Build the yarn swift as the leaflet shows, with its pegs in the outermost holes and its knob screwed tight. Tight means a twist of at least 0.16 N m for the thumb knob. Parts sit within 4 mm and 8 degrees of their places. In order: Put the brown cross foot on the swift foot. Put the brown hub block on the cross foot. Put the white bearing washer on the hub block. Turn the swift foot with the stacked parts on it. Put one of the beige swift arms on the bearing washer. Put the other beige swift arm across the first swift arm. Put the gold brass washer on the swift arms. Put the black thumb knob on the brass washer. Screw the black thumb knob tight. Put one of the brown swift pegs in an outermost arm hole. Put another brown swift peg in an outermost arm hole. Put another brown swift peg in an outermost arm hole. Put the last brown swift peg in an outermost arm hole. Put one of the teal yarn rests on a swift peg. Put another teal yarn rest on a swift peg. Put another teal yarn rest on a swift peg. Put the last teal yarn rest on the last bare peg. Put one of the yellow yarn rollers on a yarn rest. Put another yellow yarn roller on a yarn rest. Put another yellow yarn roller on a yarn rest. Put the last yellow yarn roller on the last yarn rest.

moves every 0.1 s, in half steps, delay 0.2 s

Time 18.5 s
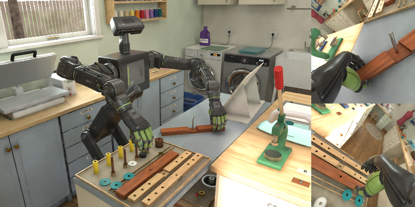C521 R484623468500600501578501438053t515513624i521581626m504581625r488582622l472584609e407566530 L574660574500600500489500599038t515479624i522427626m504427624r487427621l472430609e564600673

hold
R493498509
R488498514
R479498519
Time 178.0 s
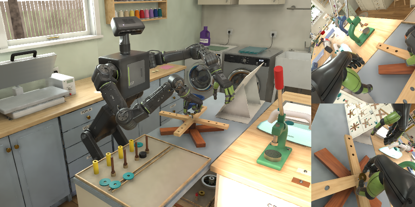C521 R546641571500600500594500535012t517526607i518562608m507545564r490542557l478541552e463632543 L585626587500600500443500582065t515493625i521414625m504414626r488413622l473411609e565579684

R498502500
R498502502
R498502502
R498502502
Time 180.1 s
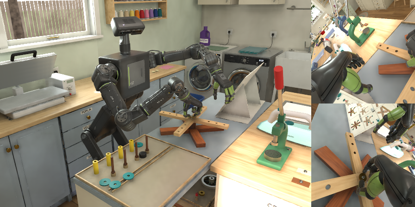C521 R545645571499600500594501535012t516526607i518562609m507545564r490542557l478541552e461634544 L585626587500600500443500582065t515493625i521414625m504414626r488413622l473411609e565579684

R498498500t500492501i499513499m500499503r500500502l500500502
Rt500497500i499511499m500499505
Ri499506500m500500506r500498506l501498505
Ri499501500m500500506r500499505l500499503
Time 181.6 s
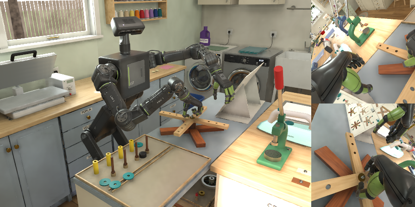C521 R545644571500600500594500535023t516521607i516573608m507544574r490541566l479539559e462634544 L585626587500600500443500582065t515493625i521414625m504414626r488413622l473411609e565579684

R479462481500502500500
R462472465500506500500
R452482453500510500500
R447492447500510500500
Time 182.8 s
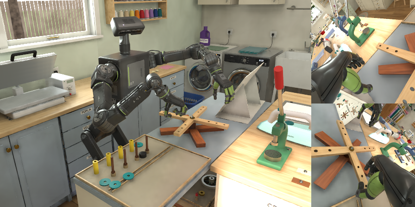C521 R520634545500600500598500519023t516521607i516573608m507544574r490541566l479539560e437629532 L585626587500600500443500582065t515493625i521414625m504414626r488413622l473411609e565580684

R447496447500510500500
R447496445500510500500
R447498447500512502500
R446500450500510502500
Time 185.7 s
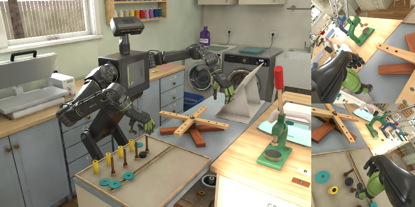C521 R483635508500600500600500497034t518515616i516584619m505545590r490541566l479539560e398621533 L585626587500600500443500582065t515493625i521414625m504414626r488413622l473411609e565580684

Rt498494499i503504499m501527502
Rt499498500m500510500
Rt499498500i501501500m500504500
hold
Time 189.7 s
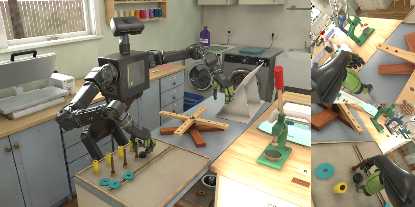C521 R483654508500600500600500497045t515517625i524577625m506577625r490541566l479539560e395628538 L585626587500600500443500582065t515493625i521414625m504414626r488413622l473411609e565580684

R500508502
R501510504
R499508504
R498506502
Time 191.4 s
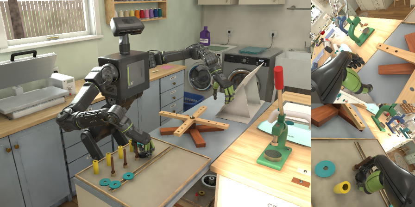C521 R483659508500600500600500497029t515524625i524568626m506568626r490541566l479539560e394630539 L585626587500600500443500582065t515493625i521414625m504414626r488413622l473411609e565580684

Rt501517495i499493498m500495497r500500497l501500497
Rt501515496m500494497r500500497
Rt501515496i499491498m500492497r500500497l501501498
R501498504r500500497l500500498
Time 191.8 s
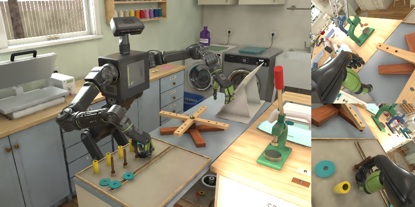C521 R483659508500600500600500497027t515526624i524568626m506567625r490541564l479539558e394630539 L585626587500600500443500582065t515493625i521414625m504414626r488413622l473411609e565580684

Rl500500498
Rr500501497l500500498
hold
R498498502r500501497l500501498
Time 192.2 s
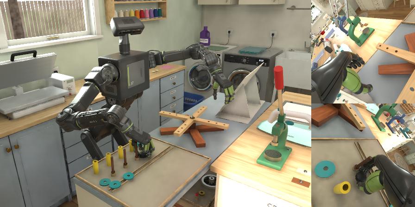C521 R483659508500600500600500497026t515526624i524568626m506567625r490541561l479540555e395630539 L585626587500600500443500582065t515493625i521414625m504414626r488413622l473411609e565580684

hold
hold
R498490502r500501498l500501498
R499480504
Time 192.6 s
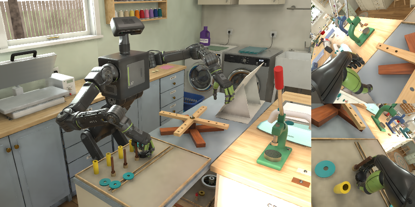C521 R483659508500600500600500497026t515526624i524568626m506567625r490542558l478541553e394630539 L585626587500600500443500582065t515493625i521414625m504414626r488413622l473411609e565580684

R499468504
R500458502
R500442502
R500432502
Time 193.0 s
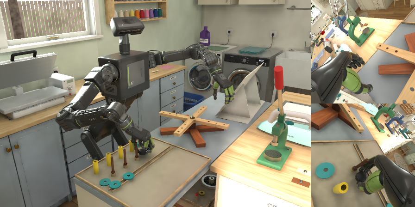C521 R482654508500600500600500497026t515526624i524568626m506567625r490542556l478542551e394629538 L585626586500600500443500582065t515493625i521414625m504414626r488413622l473411609e565580684

R498426502
R499426504
R505434509500494500500
R512448514500488500500
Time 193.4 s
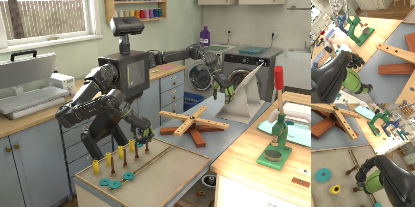C521 R483642508500600500600500497026t515526624i524568626m506567625r490542556l478542551e396623534 L585626587500600500443500582065t515493625i521414625m504414626r488413622l473411609e565580684

R519468521500480500500
R525486529500474500500
R529496532500472500500
R529498532500472500500
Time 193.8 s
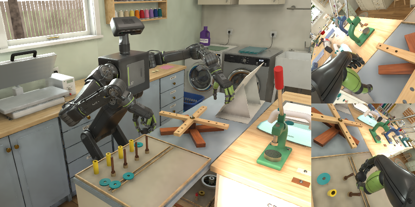C521 R485631510500600500600500506026t515526624i524568626m506567625r490542556l478542551e402620531 L585626587500600500443500582065t515493625i521414625m504414626r488413622l473411609e565580684

R527498532500470500500
R527496532500470500500
R527496532500472500500
R527498534500472498500
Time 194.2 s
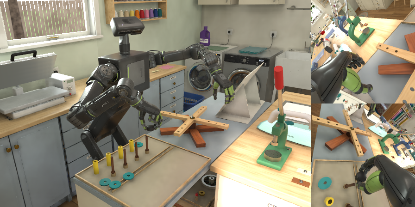C521 R492631518499600500595501531026t515526624i524568626m506567625r490542556l478542551e411622529 L585626587500600500443500582065t515493625i521414625m504414626r488413622l473411609e565580684

R527498532500472498500
R527498530500472500500
R527498532500472500500
R527496532500472500500
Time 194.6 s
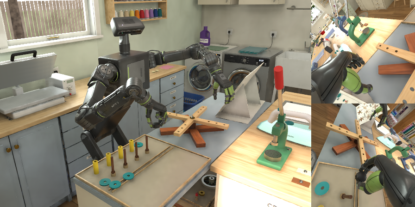C521 R499630524500600500586500551026t515526624i524568626m506567625r490542556l478542551e420623529 L585626587500600500443500582065t515493625i521414625m504414626r488413622l473411609e565580684

R527496532500472500500e542492500
R529496532500472500500e536486497
R529498534500472500500
R529500534500474500500e540490500
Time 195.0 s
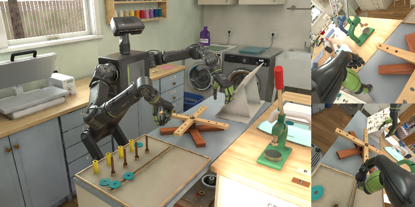C521 R504630530500600500575500567026t515526624i524568626m506567625r490542556l478542551e430623529 L585626587500600500443500582065t515493625i521414625m504414626r488413622l473411609e565579684

R532498536500474500500e538482500
R531498534500474500500
R532498536500474498500e543486506
R532498538500474498500e541480504
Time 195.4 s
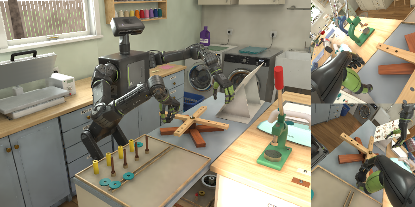C521 R512631538499600500557501582026t515526624i524568626m506567625r490542556l478542551e438620528 L585626587500600500443500582065t515493625i521414625m504414626r488413622l473411609e565580684

R532498538500474500500
R532500538500474500500e548484509
R534498535500474500500e546476507
R534496535500474500500
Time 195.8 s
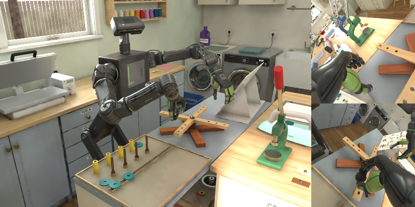C521 R520631545500600500539500592026t515526624i524568626m506567625r490542556l478542551e448617530 L585626587500600500443500582065t515493625i521414625m504414626r488413622l473411609e565579684

R532498538500474500500e549480517
R532500538500474498500e545476515
R532500536500476498500
R530502536500476500500e548480521
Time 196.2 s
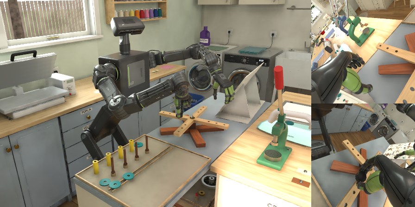C521 R528631553500600500519500598026t515526624i524568626m506567625r490542556l478542551e458612532 L585626587500600500443500582065t515493625i521414625m504414626r488413622l473411609e565579684

R532502536500474500500e548472523
R531502534500474498500
R529500534500474498500e551478531
R529498534500474500500i498490497m500493498r500501500e550470533
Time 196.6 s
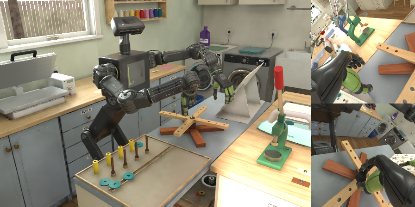C521 R535632560500600500500500600026t515526624i524568626m506567625r490542556l478542551e468607537 L585626587500600500443500582065t515493625i521414625m504414626r488413622l473411609e565579684

R529498534500476500500
R525502531500480500500
R517506522498484500500
R512512514498488498500e523488521
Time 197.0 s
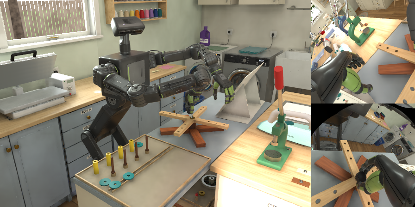C521 R542632568500600500480500598026t515526624i524567625m506567625r490543556l478542551e478602544 L585626587500600500443500582065t515493625i521414625m504414626r488413622l473411609e565579684

R505512507
R500510502e502494502
hold
hold
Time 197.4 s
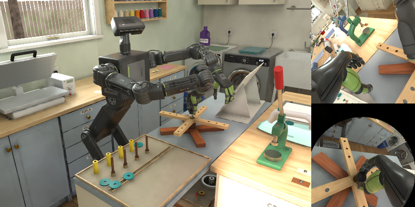C521 R545635570500600499473501596026t515526624i524567625m506567625r490543556l478542551e483601548 L585626587500600500443500582065t515493625i521414625m504414626r488413622l473411609e565579684

hold
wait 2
R496500499
R494500499
hold
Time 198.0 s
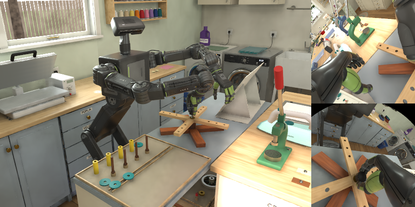C521 R545636570500600499474501596026t515526624i524567625m506567625r490543556l478542551e483600548 L585626587500600500443500582065t515493625i521414625m504414626r488413622l473411609e565579684

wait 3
R498498502
R500500502502500502500e505490505
R500502502
R498502502
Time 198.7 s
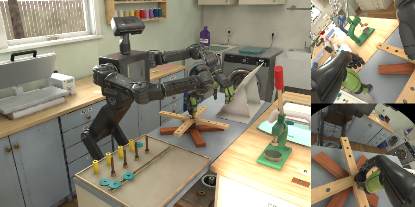C521 R545636570500600499474501596026t515526624i524567625m506567625r490543556l478542551e482600547 L585626587500600500443500582065t515493625i521414625m504414626r488413622l473411609e565579684

R496502503
R496502503
R496502503
R496502501
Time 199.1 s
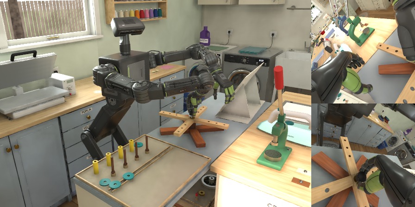C521 R545637570500600500474500596026t515526624i524567625m506567625r490543556l478542551e483600548 L585626587500600500443500582065t515493625i521414625m504414626r488413622l473411609e565580684

R498502500
R498502500
R496504503
hold
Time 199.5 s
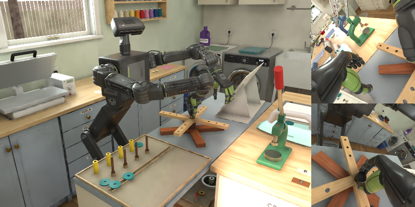C521 R545638570500600500474500596026t515526624i524567625m506567625r490543556l478542551e483600548 L585626587500600500443500582065t515493625i521414625m504414626r488413622l473411609e565580684

R496502501
R498502500
R498502500
R496502501
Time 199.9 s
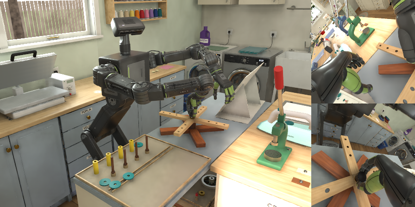C521 R545639571500600500474500596026t515525624i524567625m506567625r490543556l478542551e483601547 L585626587500600500443500582065t515493625i521414625m504414626r488413622l473411609e565580684

R496502501
R496502501
R496504503
R496498501
Ri499492498m500495499
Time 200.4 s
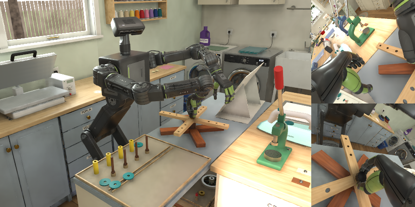C521 R545640571500600500474500596026t515525624i523567625m506566625r490543556l478542551e482601547 L585626587500600500443500582065t515493625i521414625m504414626r488413622l473411609e565580684

R498498500
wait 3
R496498501500504500500
R496500501500516500500
R496500501500530500500
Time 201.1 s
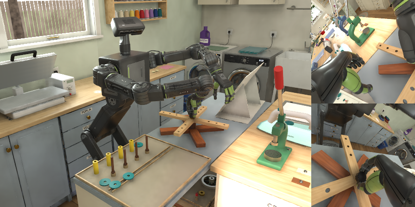C521 R545639570500600500474500596026t515525624i524567625m506567625r490543556l478542551e483601548 L585626587500600500443500582065t515493625i521414625m504414626r488413622l473411609e565580684

R496500501498546500500
R498500500498560500500
R498500500500570498500
R496500501500576498500
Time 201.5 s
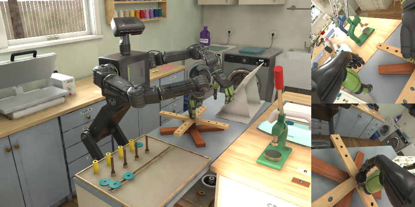C521 R545640570499600499502501600026t514525624i524567625m506567626r490543556l478542551e477603543 L585626587500600500443500582065t515493625i521414625m504414626r488413622l473411609e565580684

R496500501500578500500
R498500500500578500500t503515497i499492498m499493498
R498502500500578500500
R498502500500580500500
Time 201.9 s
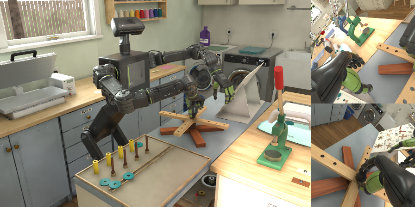C521 R545640571499600499556501583026t514525624i524567625m506567626r490543556l478542551e464606534 L585626587500600500443500582065t515493625i521414625m504414626r488413622l473411609e565580684

R496500501500580500500
R496502501500578500500
R498502500500578500500
R498500500500578500500
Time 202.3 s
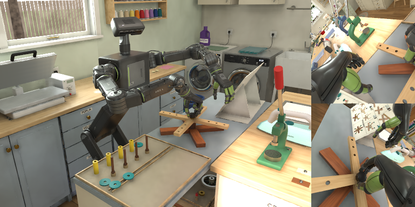C521 R545640571499600500593501536026t514526624i524567625m505567626r490543556l478542551e456605530 L585626587500600500443500582065t515493625i521414625m504414626r488413622l473411609e565580684

R498502500498576502500
R498502502498572502500
R498500500498564500500
R498500500498552500500
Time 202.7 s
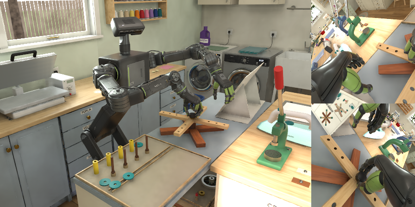C521 R545640571500600501599500486026t515526624i524567625m505567626r490543556l478542551e458603530 L585626587500600500443500582065t515493625i521414625m504414626r488413622l473411609e565580684

R498502500500540502500
R498502500500528502500
hold
hold
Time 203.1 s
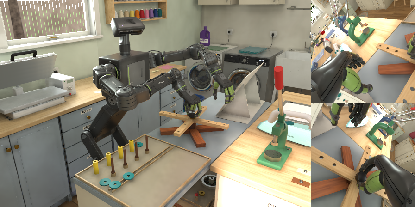C521 R545640571500600501586500448026t515526624i524567625m505567626r490543556l478542551e465603534 L585626587500600500443500582065t515493625i521414625m504414626r488413622l473411609e565580684

Rt503514497m500494498
Rt501506499i500497499m500497499
Rt500499500i500501500m500501500
Rt500497500i500503500m500503500
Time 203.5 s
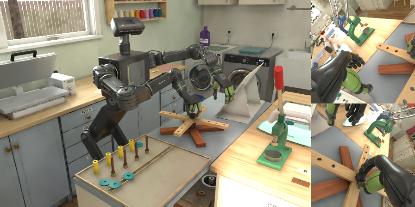C521 R545640571500600501582500443026t515525625i524567625m505566626r490543556l478542551e466603535 L585626587500600500443500582065t515493625i521414625m504414626r488413622l473411609e565580684

Rt500496500i500505500m500505500
Rt500491500i500511500m500511500r500499502l500499501
Ri500508500m500509500r500498506l501498505
Rt500495500m501505500r500499504l500499504
Rr500497504l500499503
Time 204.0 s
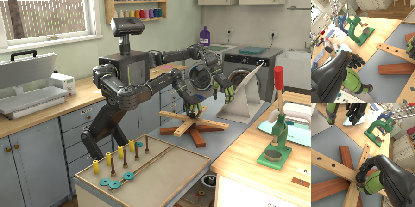C521 R545640571500600501583501444038t515520625i524573625m505573626r490543556l478542551e466603535 L585626587500600500443500582065t515493625i521414625m504414626r488413622l473411609e565580684

Rt501500500r500498504l500500502
hold
Rl500500502
Rr500500502
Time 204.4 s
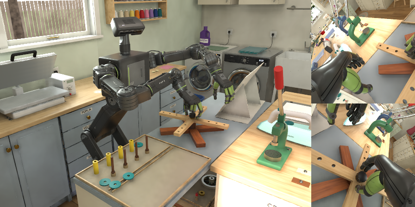C521 R545640571499600501583501444048t515515625i524578625m506578626r490539562l478540556e466603535 L585626587500600500443500582065t515493625i521414625m504414626r488413622l473411609e565580684

Rr500501501l500500502
Rr500501502l501499502
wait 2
R496492503
R496488501
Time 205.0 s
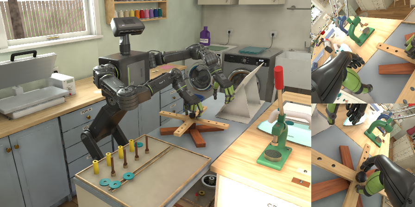C521 R545640571499600501583501444047t515515625i524578625m506578626r490540566l479539559e466603535 L585626587500600500443500582065t515493625i521414625m504414626r488413622l473411609e565580684

R498484500
R498482500500498500500
R498484500500490500500
R498488500500486500500
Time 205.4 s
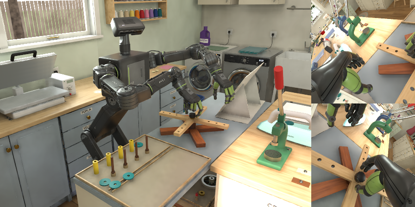C521 R545638571499600501583501444047t515515625i524578625m506578626r490540566l479539559e466602535 L585626587500600500443500582065t515493625i521414625m504414626r488413622l473411609e565580684

R498490500500484500500
R498490500498482500500
R498490502498482498500
R498492502500484500500
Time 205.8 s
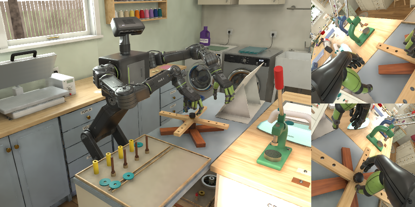C521 R545636571499600500588501453047t515515625i524578625m506578626r490540566l479539559e465601534 L585626587500600500443500582065t515493625i521414625m504414626r488413622l473411609e565580684

R498494500500488500500
R498494500500490500500
hold
R498496500500496500500
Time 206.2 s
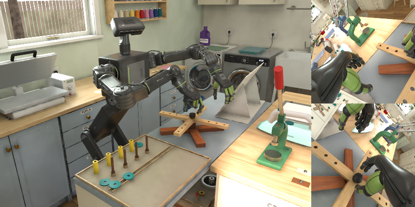C521 R545634571499600500593501463047t515515625i524578625m506578626r490540566l479539559e463601533 L585626587500600500443500582065t515493625i521414625m504414626r488413622l473411609e565580684

hold
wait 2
Ri500501501m500499499
Rt500494501i498508502m499490495
Rt500484501i495518501m499474480
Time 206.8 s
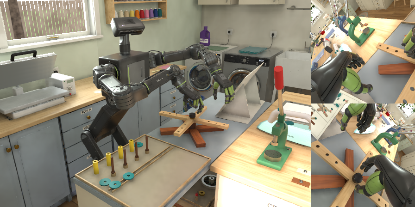C521 R545634571499600500594501466047t515515625i524578625m506578626r490540566l479539559e462601532 L585626587500600500443500582065t515493625i521414625m504414626r488413622l473411609e565580684

Rt500477499i493522498m500469461
Rt500479497i494518496m500480461
Ri496510497m501492474
Ri498504499m501499488
